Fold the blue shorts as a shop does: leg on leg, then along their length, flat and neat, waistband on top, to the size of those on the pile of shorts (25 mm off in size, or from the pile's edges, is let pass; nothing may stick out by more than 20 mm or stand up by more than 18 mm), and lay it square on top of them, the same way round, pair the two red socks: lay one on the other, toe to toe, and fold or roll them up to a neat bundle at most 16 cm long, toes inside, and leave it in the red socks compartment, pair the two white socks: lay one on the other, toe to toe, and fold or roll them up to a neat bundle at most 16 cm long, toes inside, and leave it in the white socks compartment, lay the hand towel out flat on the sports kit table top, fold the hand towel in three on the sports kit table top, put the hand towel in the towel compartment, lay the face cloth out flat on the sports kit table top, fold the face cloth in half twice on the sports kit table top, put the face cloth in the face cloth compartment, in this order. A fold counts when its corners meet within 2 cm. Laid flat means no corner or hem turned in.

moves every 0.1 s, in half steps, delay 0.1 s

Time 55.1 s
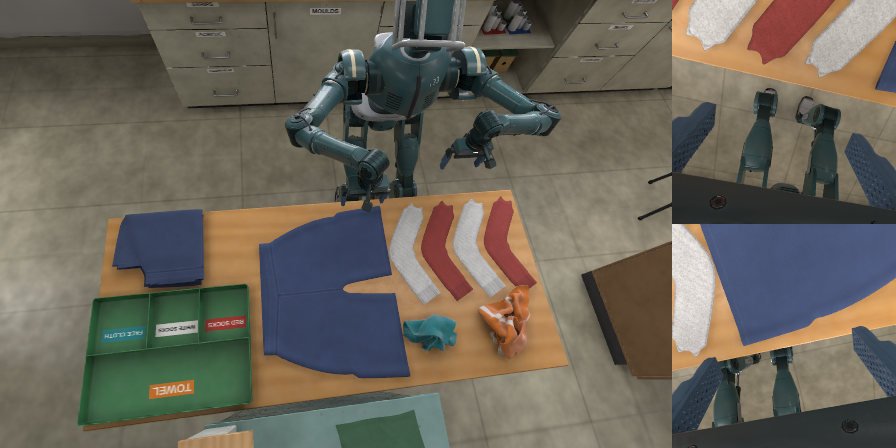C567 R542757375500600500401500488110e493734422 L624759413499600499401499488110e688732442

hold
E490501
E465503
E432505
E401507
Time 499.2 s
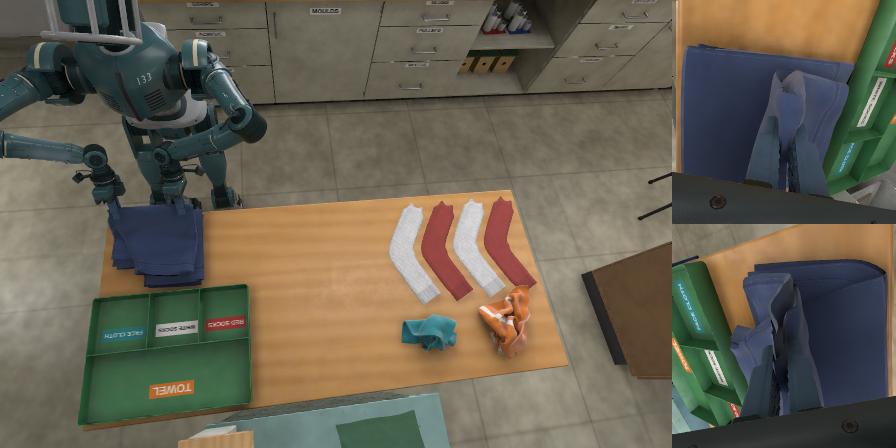C567 R344796371506585447489553584008e276712392 L393796377506585447510447416009e456716411

R504460470514500502500 L504456470514500500500e502466514
R504456470514500502500 L504456470512500502500
R506454470512500502500 L504456470512500502500
R506456470512500500500 L506458470512500502500
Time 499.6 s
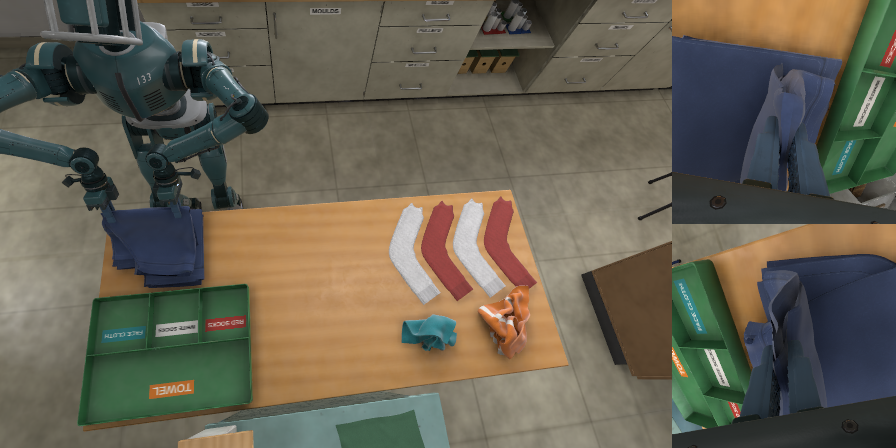C567 R345787365505590456488544589008e274706395 L394786371505589456511455411009e458709415

R504460470512500500500 L504458468512500502500
R502462468512500502500 L504460466512500502500
R502460466512500502500 L504460468512500500500
R504458466512500502500 L506462472510500500500
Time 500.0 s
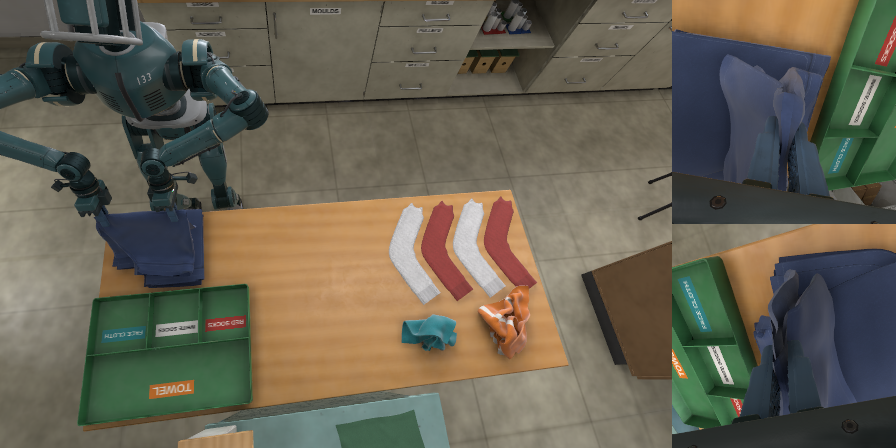C567 R346778358504593464488536593008e273703396 L395778364504593464511464407009e458706416

R504458468510500502500e514486502 L504462472510500500500
R504458470508500502500 L504462470510500502500
R504460468508500500500 L506460468508500502500
R506460466508500500500 L506460466508498500500
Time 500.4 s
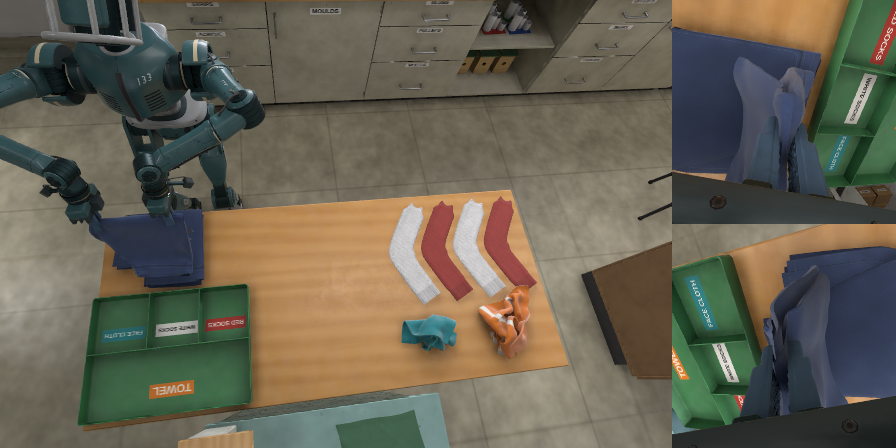C567 R347769351503596471488529595008e276701396 L396770357503596471511471405009e456705415

R502462466508500502500 L504460466508498500500
R500462466508502502500 L504462466508500500500
R502464468508502500500 L506464464506500500500e474488490
R502464468508500500500 L508464462508500500500
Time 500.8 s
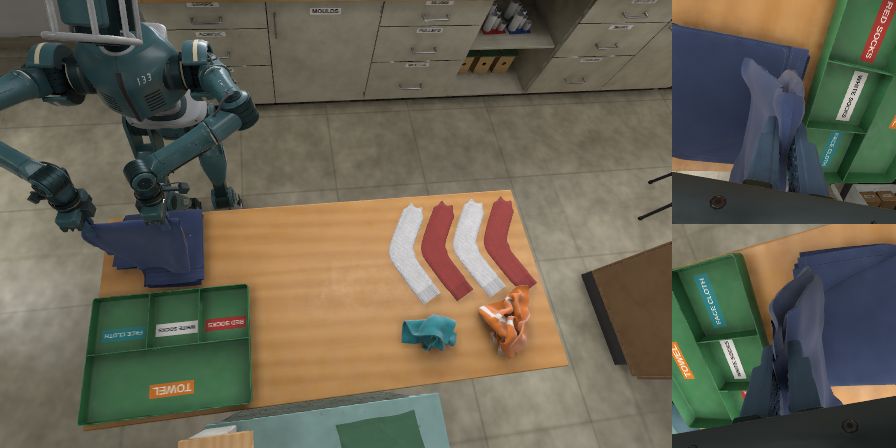C567 R347762345503597477488524596008e280701395 L397762351503597477512476404009e452704413

R502462466508500502500 L506460464508500500500
R504462466506500502500 L506462470506500500500
R504464470 L504466474
R504466474 L502468476
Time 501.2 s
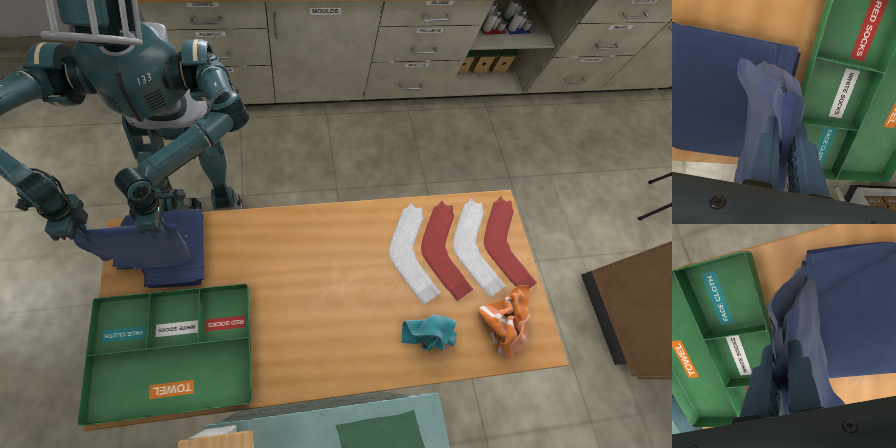C567 R348754337502598483488518598008e286701393 L398754343502598482512482402009e446703411

R502472478 L500474478
R502478484 L502480482
R502488490 L502488490
hold
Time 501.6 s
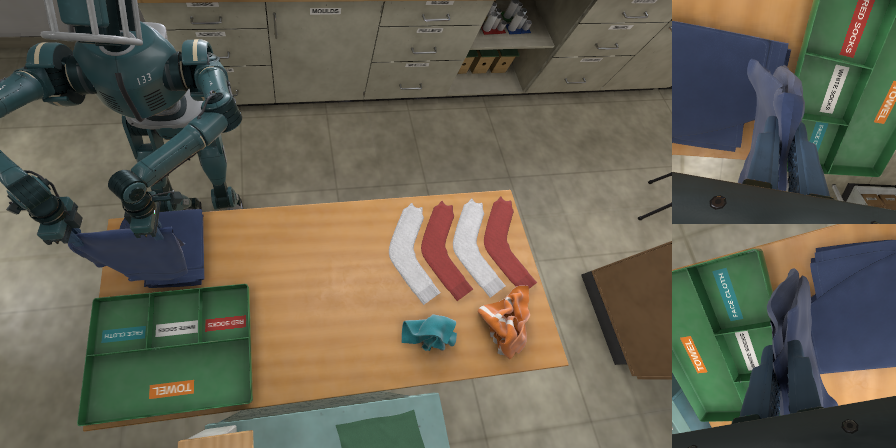C567 R349749333502598482488518598008e291700393 L398749339502598482512482402009e442702409

hold
hold
hold
hold
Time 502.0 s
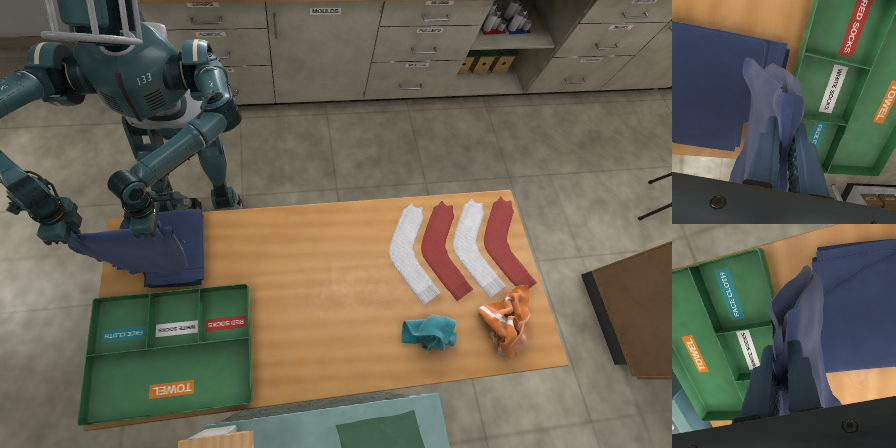C567 R349748332502598482488518598008e291700392 L398748338502598482512482402009e441702409

hold
hold
hold
hold
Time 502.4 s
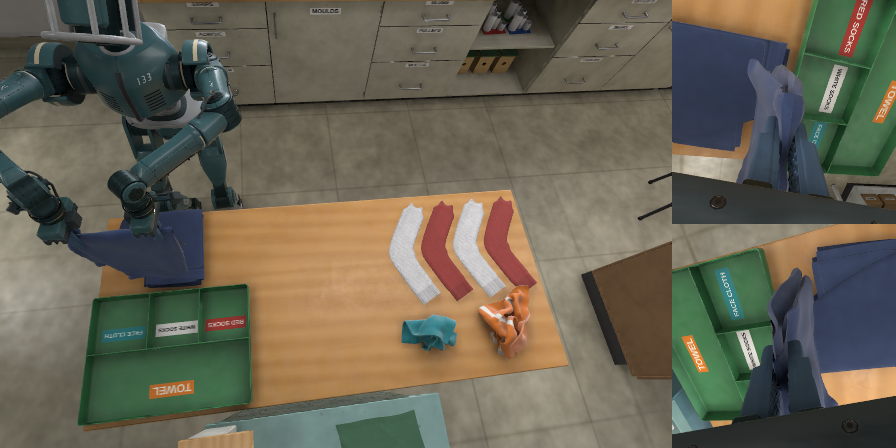C567 R349748332502598482488518598008e291700392 L398748338502598482512482402009e441702409

hold
hold
hold
hold
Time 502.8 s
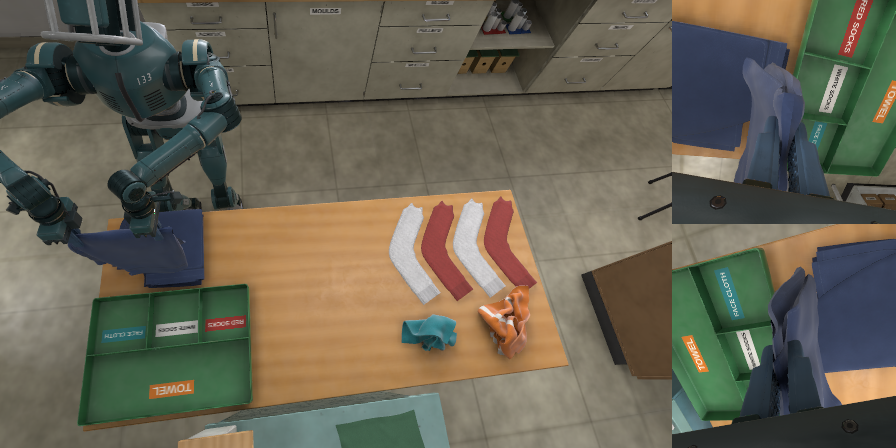C567 R349748332502598482488518598008e291700392 L398748338502598482512482402009e441702409

hold
hold
hold
hold
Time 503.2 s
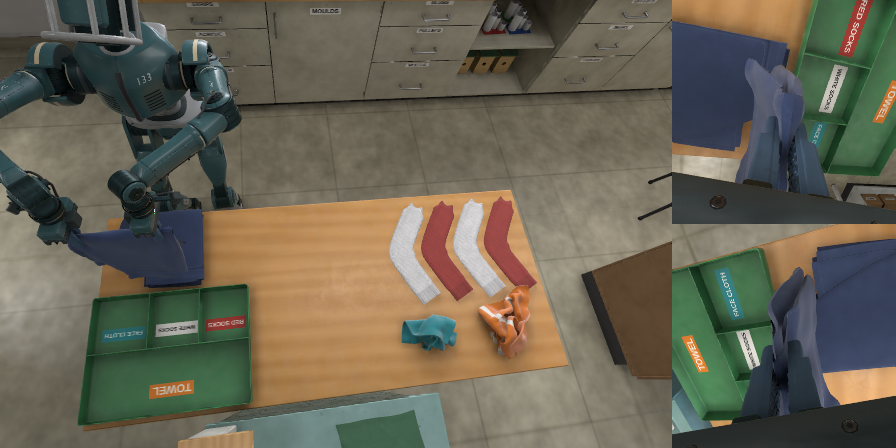C567 R349748332502598482488518598008e291700392 L398748338502598482512482402009e441702409

hold
hold
hold
hold
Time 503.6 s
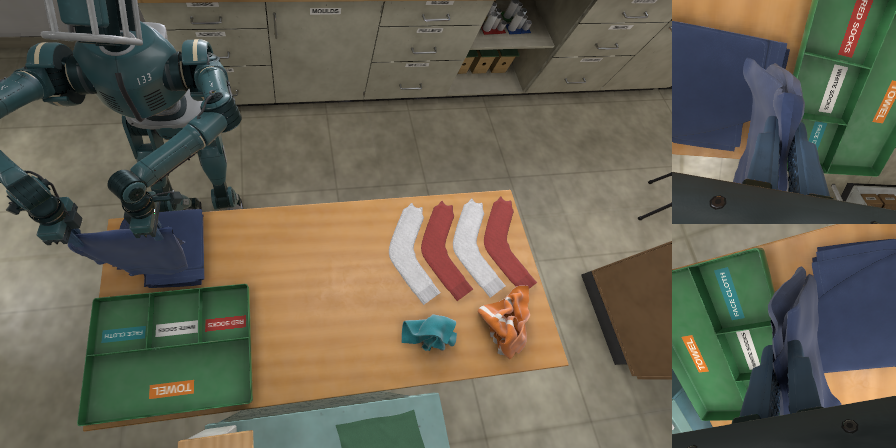C567 R349748332502598482488518598008e291700392 L398748338502598482512482402009e441702409

hold
hold
hold
hold
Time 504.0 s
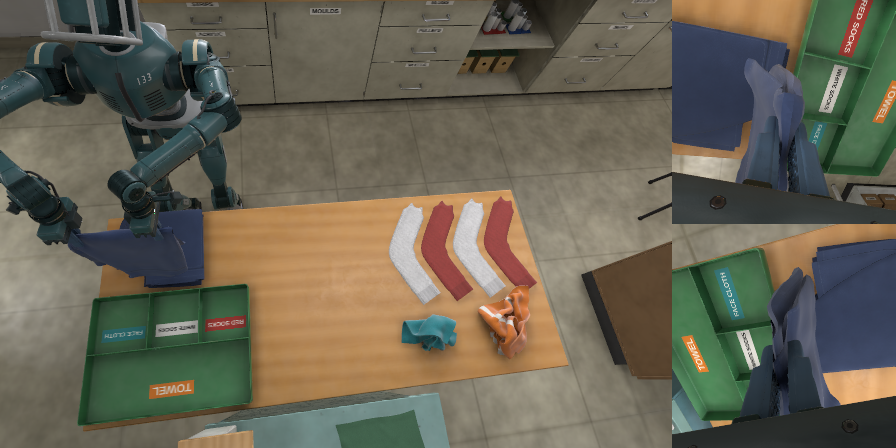C567 R349748332502598482488518598008e291700392 L398748338502598482512482402009e441702409

hold
hold
hold
hold
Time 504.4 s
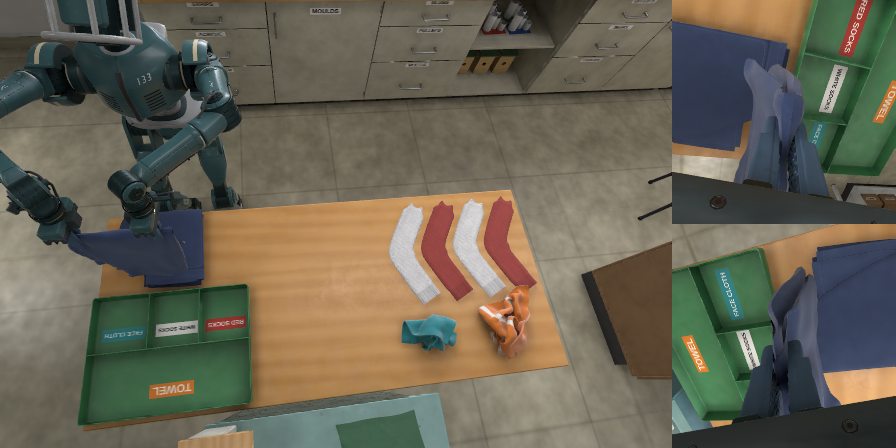C567 R349748332502598482488518598008e291700392 L398748338502598482512482402009e441702409

hold
hold
hold
hold
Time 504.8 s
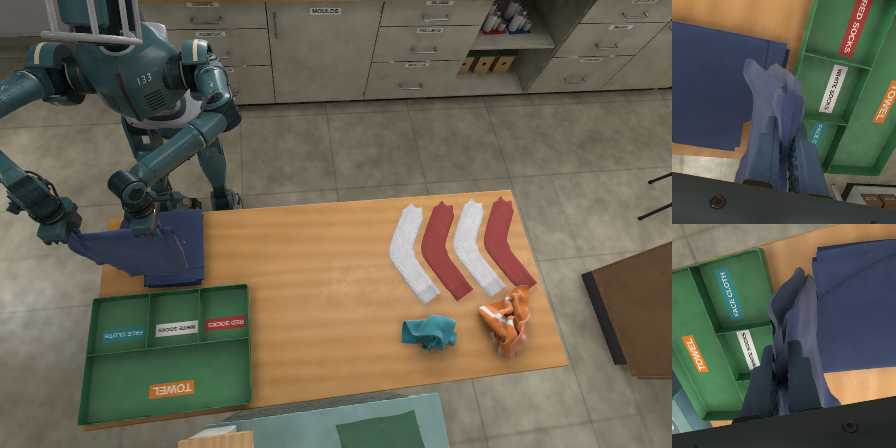C567 R349748332502598482488518598008e291700392 L398748338502598482512482402009e441702409

hold
hold
hold
B504503498
B514509495
